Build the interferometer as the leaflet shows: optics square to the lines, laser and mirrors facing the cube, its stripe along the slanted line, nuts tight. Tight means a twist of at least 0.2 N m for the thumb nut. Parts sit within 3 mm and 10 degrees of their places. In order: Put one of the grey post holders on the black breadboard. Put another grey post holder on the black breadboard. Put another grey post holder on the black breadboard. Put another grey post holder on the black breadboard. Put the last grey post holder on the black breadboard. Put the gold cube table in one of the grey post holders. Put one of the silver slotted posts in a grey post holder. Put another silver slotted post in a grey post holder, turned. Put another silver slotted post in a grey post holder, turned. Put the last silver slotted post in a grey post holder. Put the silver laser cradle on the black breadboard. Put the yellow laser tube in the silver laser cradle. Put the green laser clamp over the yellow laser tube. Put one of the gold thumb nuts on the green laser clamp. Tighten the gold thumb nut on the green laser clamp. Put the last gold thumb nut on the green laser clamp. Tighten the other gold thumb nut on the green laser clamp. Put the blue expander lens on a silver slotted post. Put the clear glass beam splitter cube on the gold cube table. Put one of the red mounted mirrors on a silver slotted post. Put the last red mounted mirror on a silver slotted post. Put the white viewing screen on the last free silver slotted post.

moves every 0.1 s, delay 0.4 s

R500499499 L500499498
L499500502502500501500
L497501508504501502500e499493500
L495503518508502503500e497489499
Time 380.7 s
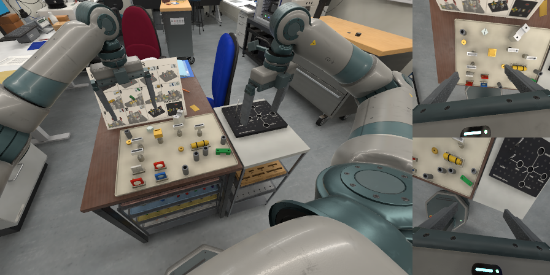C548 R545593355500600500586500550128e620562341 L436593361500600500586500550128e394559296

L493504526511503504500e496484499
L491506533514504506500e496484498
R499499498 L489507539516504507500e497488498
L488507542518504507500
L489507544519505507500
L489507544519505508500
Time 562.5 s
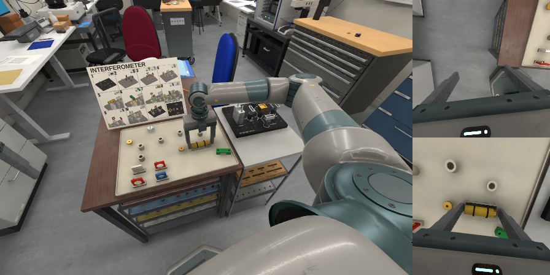C548 R493647369500600500596499529099e578572363 L364604296500600500587500550128e339557217

hold
R500499500500500500460
R500499500500500500460
R500499499500500500460
R501499499500500500490
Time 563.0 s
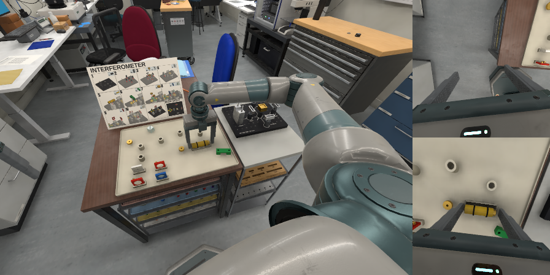C548 R493646369500600500596499528099e578572363 L364604296500600500587500550128e339557217

R501499499500500500490
R501499499500500501490
hold
hold
hold
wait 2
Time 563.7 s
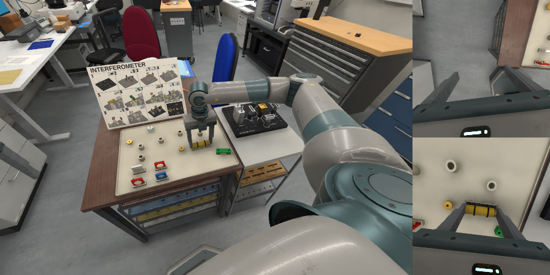C548 R493646369500600500596500528083e578572363 L364604296500600500587500550128e339557217

R501492499
R501483499
R500470500
R501461500
R506456503
R512455509
R522460517e516477497
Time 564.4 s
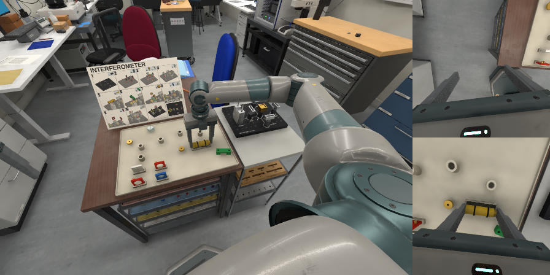C548 R493644369500600500596500528083e579571363 L364604296500600500587500550128e339557217

R531466525
R536471530
R539474532
R539473532500500499500
R539473532
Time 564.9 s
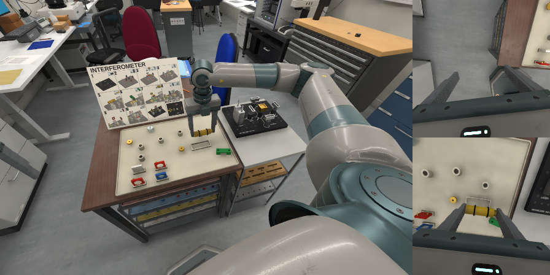C548 R498626373500600500596500529083e585561363 L364604296500600500587500550128e339556217

R540475531
R541478532
R541484533
R541490535501501500500
R542495535
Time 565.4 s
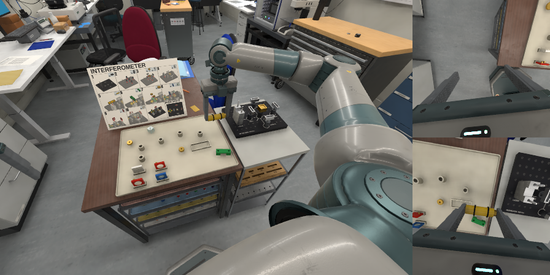C548 R512617385500600500596500529083e594557359 L364605296500600500587500550128e339557217

R542499535501502500500
R538505530
R530512524
R519520514
R510525507
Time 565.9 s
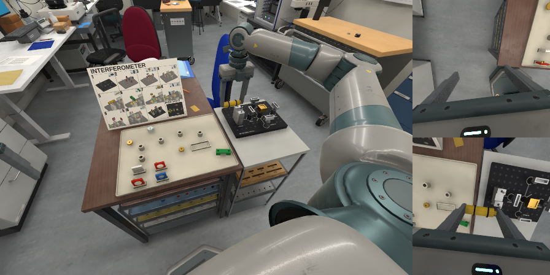C548 R530611400500600500596500528083e602555355 L364605296500600500587500550128e339557217

R504524502
R501519500
R500511499
R499504498500500500500
hold
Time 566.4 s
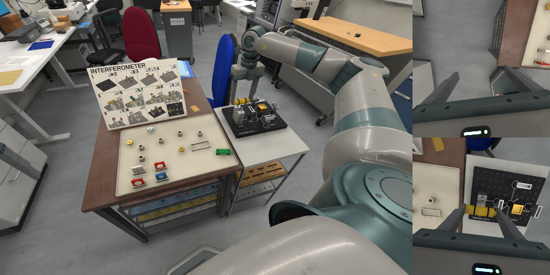C548 R542617410500600500596500527083e605557353 L364605296500600500587500550128e339557217

hold
R500499499
hold
hold
hold
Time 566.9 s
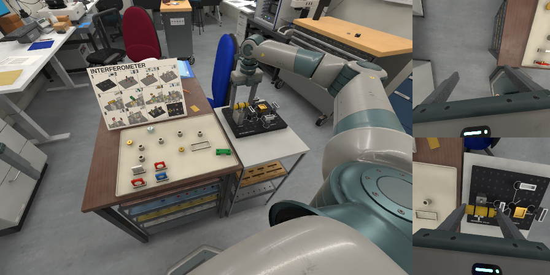C548 R542622410500600500596500527083e606559353 L364605296500600500587500550128e339557217

R499499499
R499500499
R499502499e496499503
R499503499e496498503
R498503500
R498502500
R499503499
R500504499
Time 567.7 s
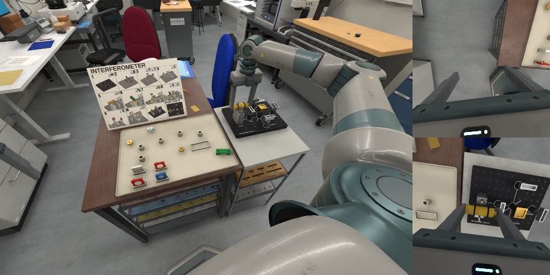C548 R542623410500600500596500527083e605559353 L364605296500600500587500550128e339557217

R501504499
R501504499
R500504499
R500504499
R500504499
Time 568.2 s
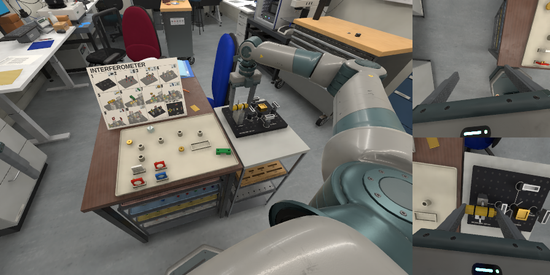C548 R541624410500600500596500527083e605558353 L364604296500600500587500550128e339557217

R500503499
R500502499
R500501499
R500502499
hold
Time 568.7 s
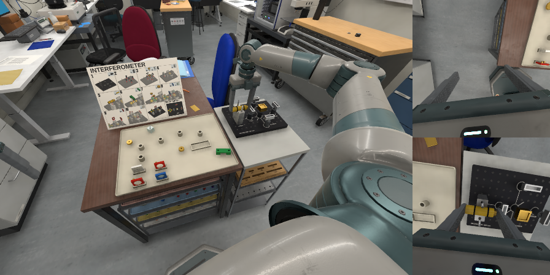C548 R541627410500600500596500527083e605559353 L364604296500600500587500550128e339557217

R500499499
hold
hold
hold
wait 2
R500499499500500500514
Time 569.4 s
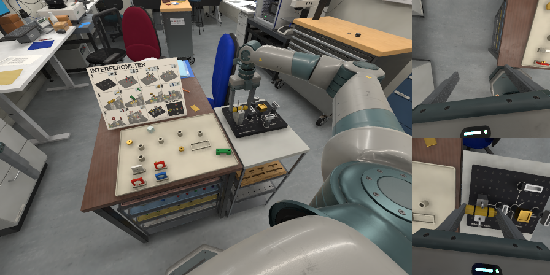C548 R541627410500600500596500527083e605559353 L364604296500600500587500550128e339557218

R500499498500500500510
hold
hold
hold
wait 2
R500491499
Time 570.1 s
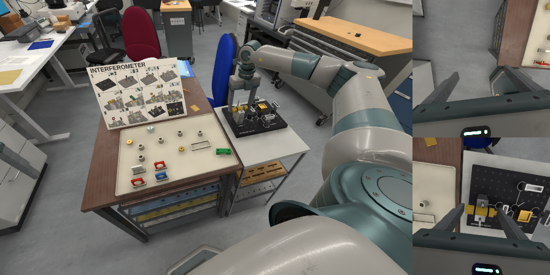C548 R541627410500600500596500527093e605559353 L364604296500600500587500550128e339557217

R500482499
R499469499
R499461497
R495461490
R491467480
R485481465
R480493455
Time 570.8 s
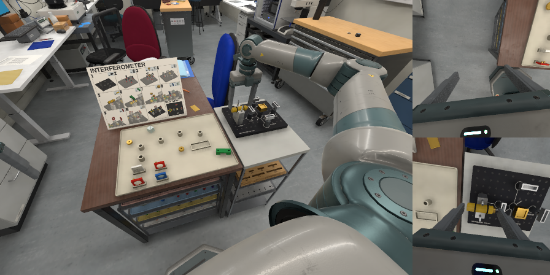C548 R541621410500600500596500527093e605558353 L364604296500600500587500550128e339557217

R477502448
R476507446499501500496
R477512446499505500500
R478517446499509500496e498504501
R480521447499512500500
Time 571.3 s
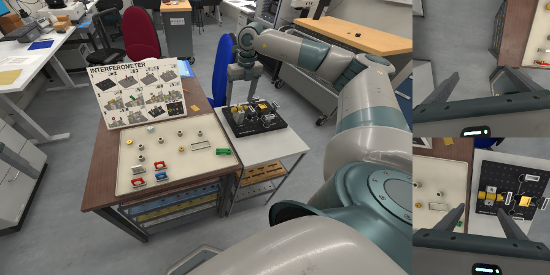C548 R536611398500600501596500527093e606554352 L364604296500600500587500550128e339557217

R480523449499514501496
R480524450499514501500
R480525452499514501500
R483529460499511500500
R489534471499508500500
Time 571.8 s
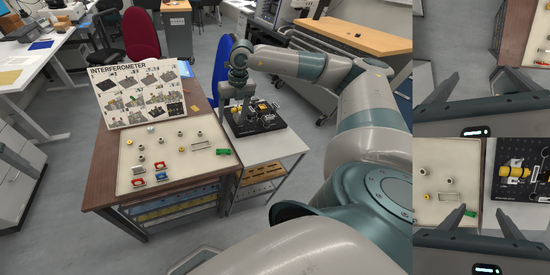C548 R525619374501600501599499514081e607557352 L364604296500600500587500550128e339557217

R494537484
R498536493
R499530498
R500522500e500508500
R500513499e499502501
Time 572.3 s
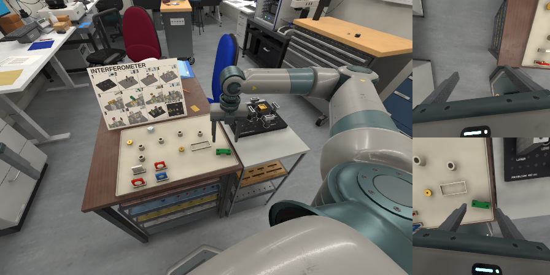C548 R519631359501600500600499499081e604562354 L364605296500600500587500550128e339557218

hold
hold
hold
hold
R501501500
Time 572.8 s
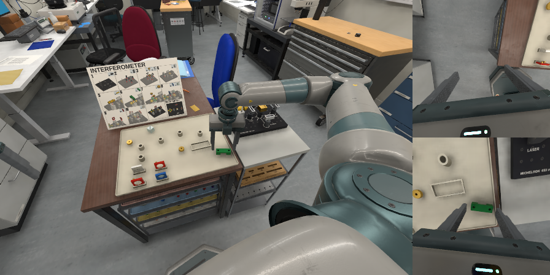C548 R518641359501600499600499499081e603567353 L364604296500600500587500550128e339557217

R502504500
R502508501
R502510500
R502511500
R501510500
R501508500
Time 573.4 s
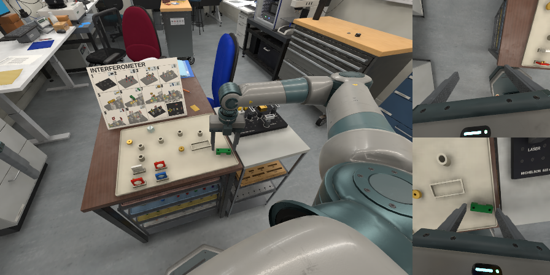C548 R519643359501600499600499499081e603567353 L364604296500600500587500550128e339557218

R500506499
hold
hold
hold
hold
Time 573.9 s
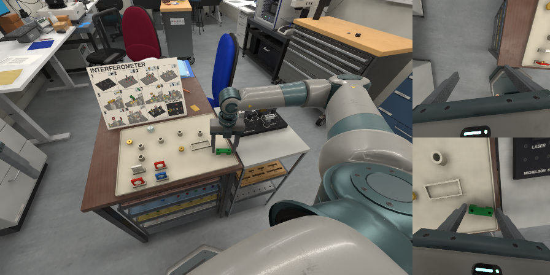C548 R519647359501600499600499499081e603568353 L364604296500600500587500550128e339557218

R500500499501500500460
R500500500501500501460
R500500500500500501460
R500499500500500501490
R500500500500500500490
R500500500500500500490
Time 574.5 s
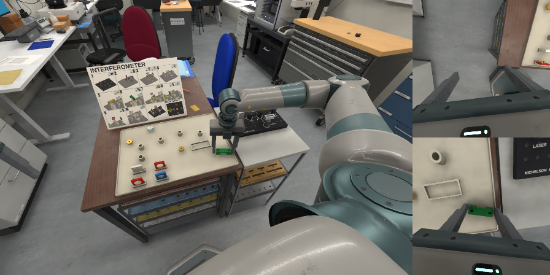C548 R519647359501600500600499499066e603568353 L364604296500600500587500550128e339557218

hold
hold
hold
hold
R500492499500502501500
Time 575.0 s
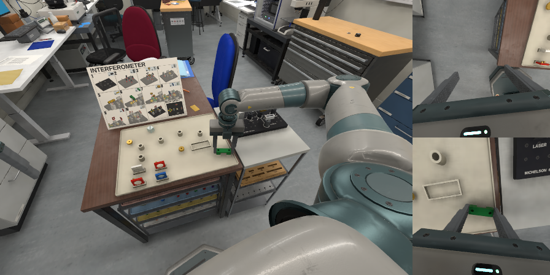C548 R519647359501600500600499499066e603569353 L364604296500600500587500550128e339557218

R501482499500504501500
R501469499500507500500
R501460500500509500500
R502457505500513500500
R506459511500516500500
R509465519500519500500
R511470524500521500500
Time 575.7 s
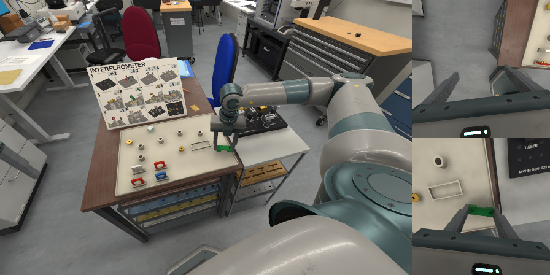C548 R519641359500600500600500493066e604567353 L364604296500600500587500550128e339557218

R512473527500522500500
R513474528500522500500
R513474529501522500500
R513474528501522500500
R513474528501522500500e501488500
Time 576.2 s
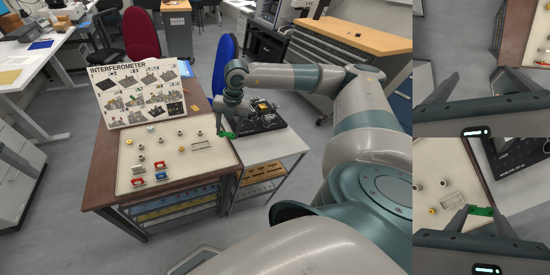C548 R522625366500600500595500468066e606561352 L364604296500600500587500550128e339557218

R513474529500522500500
R513476529500521499500
R513478531500521499500
R515484533501521500500
R517490536501522500500
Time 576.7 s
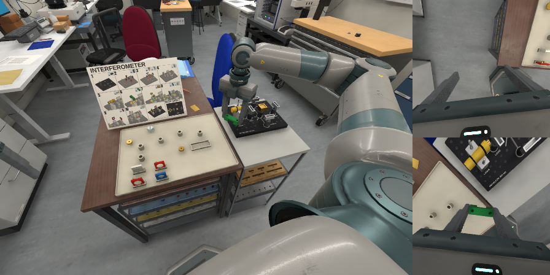C548 R527614378500600500579500439066e608557351 L364604296500600500587500550128e339557218

R519495538501522500500
R519497538501522500500
R518499538501521500500
R517500535501519500500
R513505528501515499500
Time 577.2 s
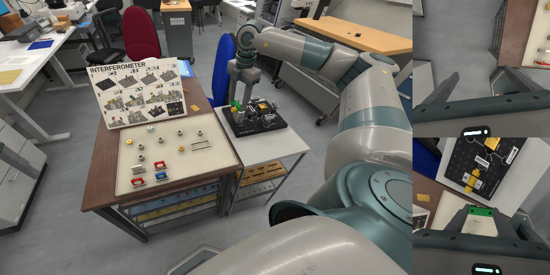C548 R534607393500600499555500417066e608553352 L364604296500600500587500550128e339557218

R508510519501511499500
R504514509
R502515503
R501511499
hold
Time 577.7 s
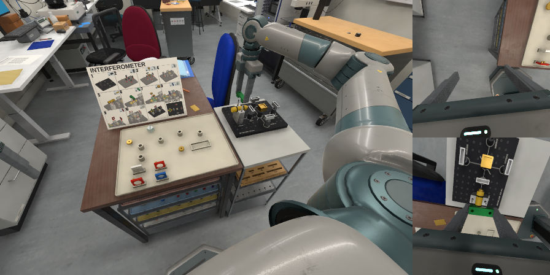C548 R541608408500600499530499405066e605554353 L364604296500600500587500550128e339557217

hold
hold
hold
hold
hold
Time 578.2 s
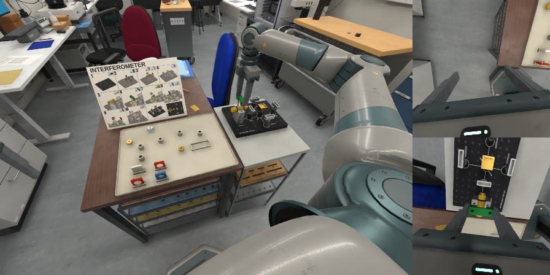C548 R541613410500600500527500404066e605555353 L364604296500600500587500550128e339557217

R500499499
R500500499500500501500
R500502499
R501503499
R501504499499501500500
R500504499
R500505499
R500505499
R500505499
R500505499
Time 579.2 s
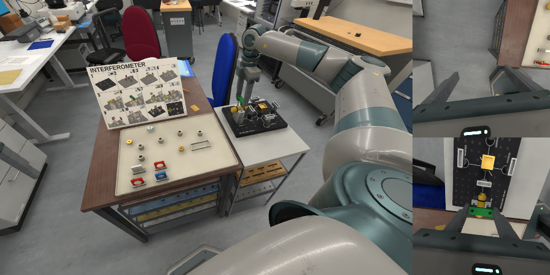C548 R542615410500600499526499403066e605556353 L364604296500600500587500550128e339557217

R500505499
R500505499
R500505499
R500505499
R500505499
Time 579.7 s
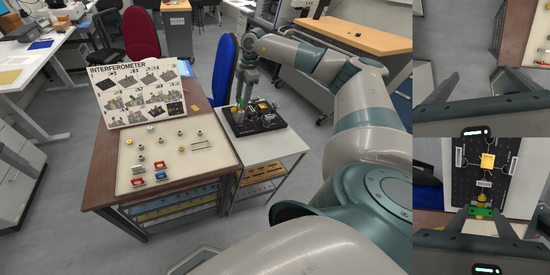C548 R542617410500600499526499403066e605557353 L364604296500600500587500550128e339557217

R500505499
R500505499
R500505499
R500504499
R500504499
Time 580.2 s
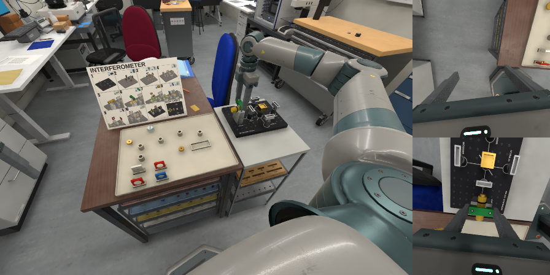C548 R542620410500600499526499403066e605558353 L364604296500600500587500550128e339557217

R500503499
R500503499
R500502499
R500501498
hold
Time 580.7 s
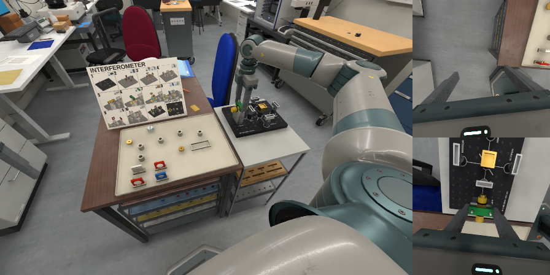C548 R542623410500600499526499403066e605559353 L364604296500600500587500550128e339557217

R500500498
R500500499
hold
hold
R500500499501500500514
R500500499501500500512
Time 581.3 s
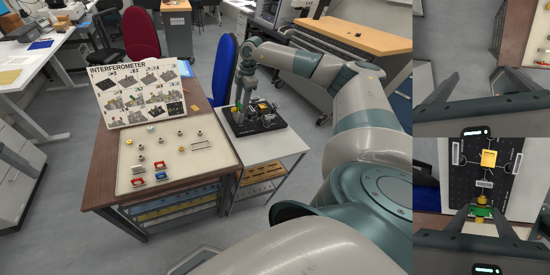C548 R542624410500600499526499403066e605559353 L364604296500600500587500550128e339557217

hold
hold
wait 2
R500491499
R500483499e499492501
R499471498
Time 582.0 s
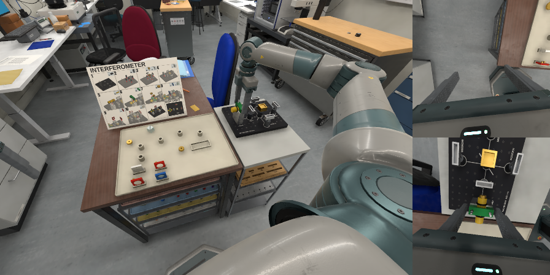C548 R542624410500600500526500403078e605559353 L364604296500600500587500550128e339557217

R497464496500499500500
R489467491500494500500
R480475485500489500500
R471488479500484500500
R465498474500481500500
R460503471500479500500
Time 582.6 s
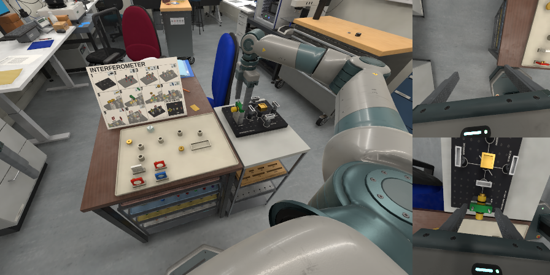C548 R541616410500600500526500403078e605556353 L364603296500600500587500550128e339556217

R459505470499478500495
R459506471499478500500
R460508472499478500495
R460510472500479501500e476503511
R460511472500479501496
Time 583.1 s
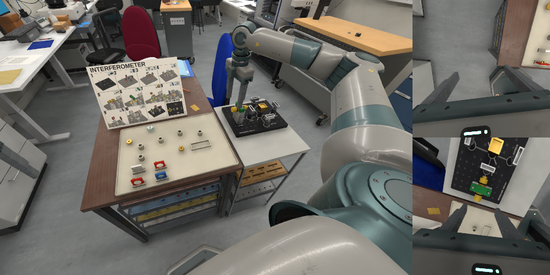C548 R529611401500600500547500412078e601555355 L364603296500600500587500550128e339556218

R459511472500479501500
R460512473500478500495
R460512473500478500500
R460512473500478500495
R460511472500479500500
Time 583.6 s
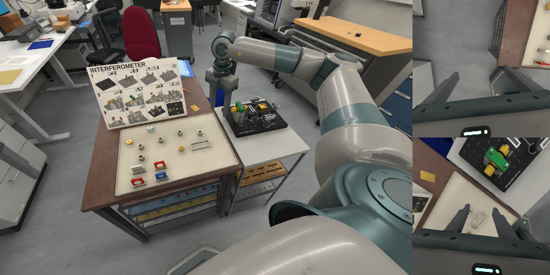C548 R512615389500600500573500431064e592556360 L364603296500600500587500550128e339557217

R461511472500479501495
R461511472500479501500
R461512472500478501495
R461512473500478500500
R462513474500479500500e460507505
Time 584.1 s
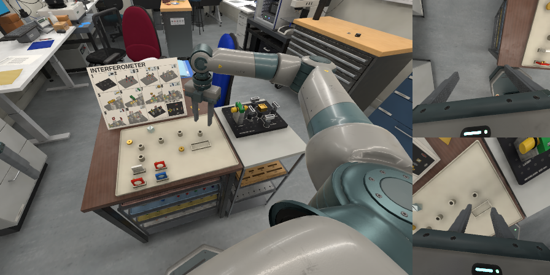C548 R494621378500600500591500458054e578560365 L364604296500600500587500550128e339557217

R469519479500483500500e467509503
R477526484500488500500
R488532491
R495533496
R500528499
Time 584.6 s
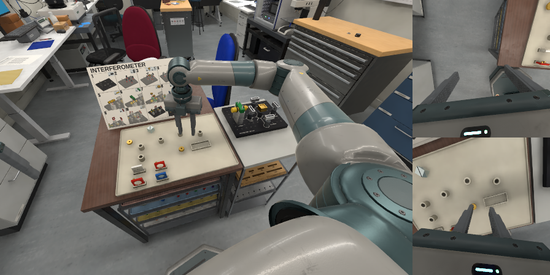C548 R477626366500600500599500489044e562564368 L364604296500600500587500550128e339557217

R501521499500500501500
R501512499
hold
hold
hold
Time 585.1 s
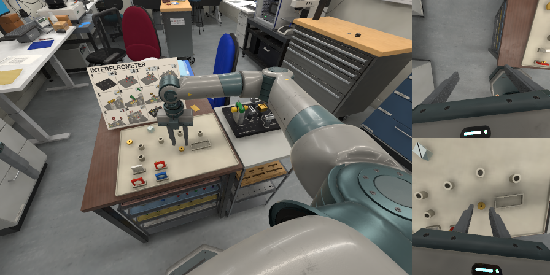C548 R471639362501600500600499500044e556570367 L364604296500600500587500550128e340557217

hold
R500502500
R501504501
R501508501
R501510500
R500511500
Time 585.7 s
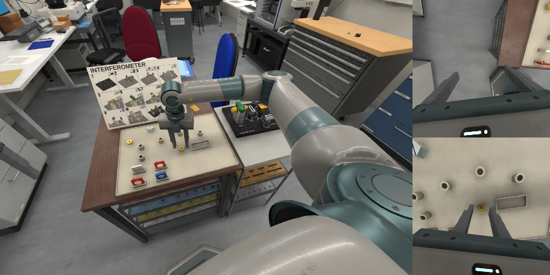C548 R471642362500600500600500500044e557572367 L364604296500600500587500550128e339557217

R500510500
R501508500
R501507499
hold
hold
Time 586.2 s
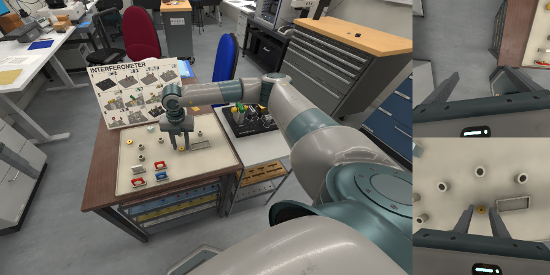C548 R471646363500600500600500500044e556574367 L364604296500600500587500550128e339557217

hold
hold
R501499500500500500460
R501499500500500500460
R501499500500500500471
hold
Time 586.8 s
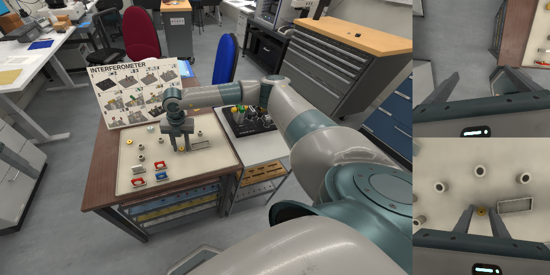C548 R471649363500600500600500500044e556575366 L364604296500600500587500550128e339557217

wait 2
R501491499
R501481499
R501467500
R503458501500499500500
R508455506500498500500
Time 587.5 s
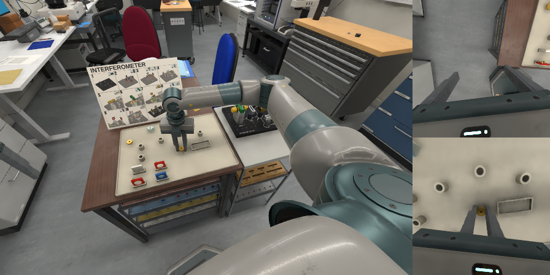C548 R471649363500600500600500500025e556575367 L364604296500600500587500550128e339557217

R517457512500496500500
R529465521500494500500
R538471528500492500500
R544476532500491500500
R546477534500490500500
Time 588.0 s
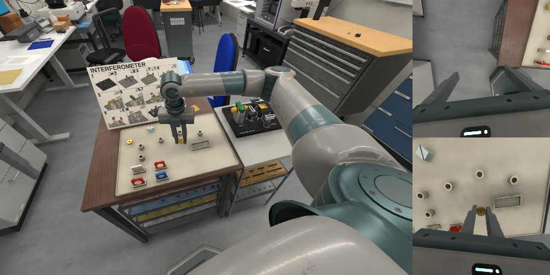C548 R472634364500600500600500501025e557569368 L364604296500600500587500550128e340557217

R546477534500490499500
R546477533500490499500e534486492
R546477533500490499500e533486491
R547476534501490500500e530485491
R546477533500490500500
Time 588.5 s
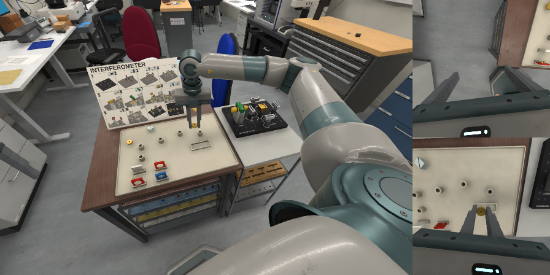C548 R491621378500600500599501515025e575560365 L364604296500600500587500550128e339557217

R546478534501490500500
R546482534500490500500
R547487535501490499500
R547492536501490499500
R547496536501490499500
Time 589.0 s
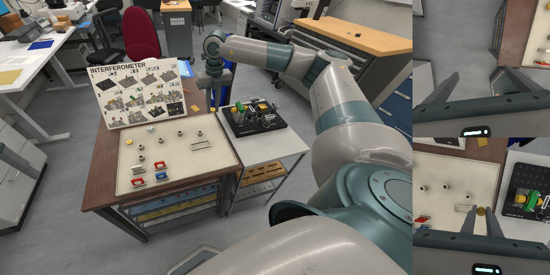C548 R510612393500600499595501530025e589555361 L364604296500600500587500550128e339557217

R546498535500491500500
R544500533501491500500
R534506526501493500500
R524512517501495499500
R512516508
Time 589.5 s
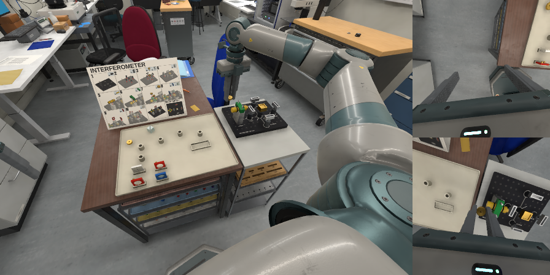C548 R530609408500600499590501544025e598553357 L364604296500600500587500550128e339557217

R504516503
R500511500
R500505499
hold
hold
